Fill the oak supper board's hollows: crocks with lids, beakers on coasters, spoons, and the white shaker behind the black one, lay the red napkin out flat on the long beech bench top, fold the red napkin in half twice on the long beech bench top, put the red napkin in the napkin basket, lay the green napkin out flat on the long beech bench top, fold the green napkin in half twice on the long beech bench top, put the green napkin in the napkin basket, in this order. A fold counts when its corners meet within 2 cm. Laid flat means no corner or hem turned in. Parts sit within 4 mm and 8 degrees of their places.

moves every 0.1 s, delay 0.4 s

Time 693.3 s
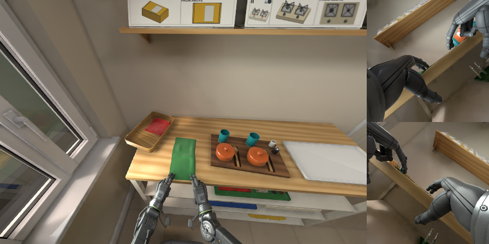C543 R514671315478557579485418555070t512498604i520581605m506581605r491534556l482533550e575628223 L484672316529557577480582447075t512504604i520416605m506417605r492466555l482467550e455626210 E504542

R499499495t501508500i500495501m500495500r500500498l501500499 L500499495t500490501i500507501m500508500l500500498e493499496
R499498494t501500500i500499500m500499500r500500501l501500501 L500499493t501491500i500509501m500510500r500500498l500500498
R499498494t500504500i500496500m500496500r501500500l501500500 L500499493t500497499m500508500r500500498
R500498494t500498500i500499500m500498500r500500501l500500501 L500499493t500510498i500499499m500501500r500500503l500501503
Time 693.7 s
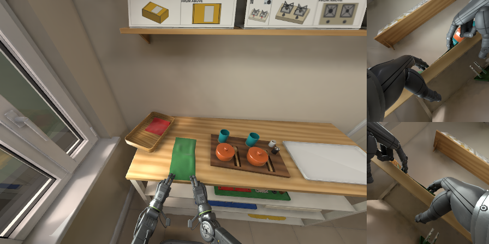C543 R514671314478557579485418555065t512502605i520579605m505579605r491534555l482533550e575628223 L484672316529557577479582447067t513497605i520418605m506417605r492466554l482467549e453626210 E504542

R500498494t500501500 L501499493t500504499i500504500m500505500r500500503l500501503
R500498494t500507500i500496501m500496500r500500499l500500499 L500499493t500506499i500501499m500503500r500500503
R499497494t500502500i500495500m500495500r500500501l500501500 L500498493t500500499i500505500m500505500
R499497494i500497500l500500501 L500497493t499500500i500506500m500505500
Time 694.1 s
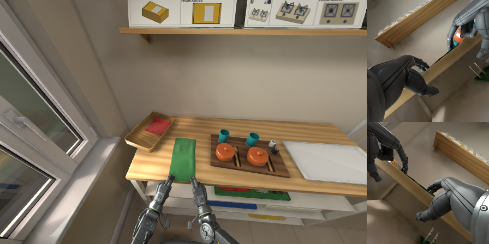C543 R514671313478557579485418555058t513506605i520577605m505577605r492534555l483533550e575628221 L484671314529557577480582447054t513487605i520421606m506421605r492466552l482467547e452626208 E504542

R499497494t500499500i500497500m500496500r500500501l500500501 L500497493t500497500i500507500m500505500
R499498494t500499500i500501500m500499500 L500497493i500506500m500505500
R499498494t500505500i500498500m500498500r500500499l500500499 L500498493i500505500m500505500
Rt500500499i500499500m500498500 Li500501500m500502500
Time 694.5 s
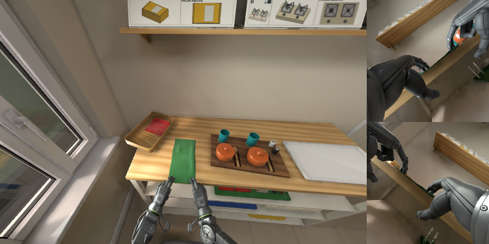C543 R514670311478557579485418555052t513509605i520574606m505574605r492534555l482533550e576627220 L485671312529557577479582446058t513494604i520423605m506422605r492466555l482468550e452625206 E504542

Rt500501500i500499500 Lt500494500i500504500m500502500
Rt500508499i500496500m500494499r500500499l500500499 Lt500500501i500503500m500502500
Rt500499500i500498500m500499500r500500501l500500501 Lt500498500
Rr500500501l500500501 Lt500503500m500504500
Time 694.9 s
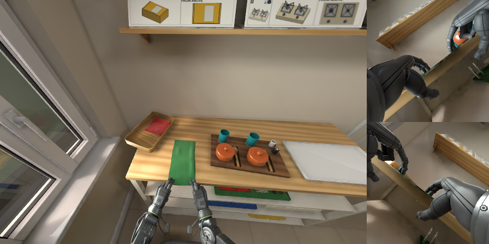C543 R514670309478557579485418555049t513510605i520572606m505571605r492534555l482533550e576627218 L485670310529557576479582446052t513491604i520428605m505426605r492466555l482468550e452624204 E504542

Rm500501500 Lm500505500
Rm500501500
Li500502501m500505500
Lm500505500
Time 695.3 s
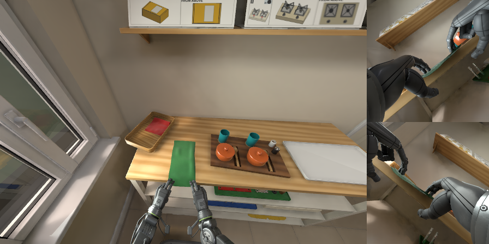C543 R514669309478557579485418555045t513512604i520570606m505569605r492534555l482533550e576627218 L485670309529557577479582446048t513489605i520429605m505427605r492466555l482468550e452624204 E504542

R499500501 Lm500506500
hold
hold
Lm499506499
R500500500 Li500501499
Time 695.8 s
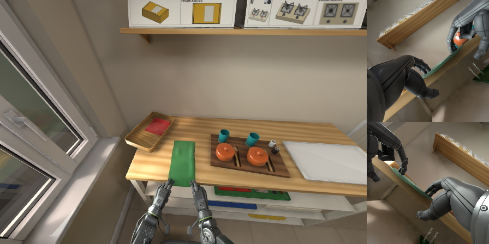C543 R514670309478557579485418555049t513509604i520570606m505570605r492534556l482533550e576627219 L485670309529557577479582447049t513491604i520430606m506428606r492466555l482468550e452624204 E504542

Lm499507499
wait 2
R500499501t500504500i500496500m500495500 L499500502499500500500m500502500
R500497502t500505500 L499498504t500495500i500503500m500503500
R499496503t500505500i500496500m500495500 L500496506t500498500i500502500m501500500
R499495503t500506500i500493500m500493500 L501495506t500493500i500508500
R499495503t500504500m500495500 L501495506t500490500i500511500m500499500
R500494503t500506500i500493500m500493500 L501494504t500496500i500501500m500503500
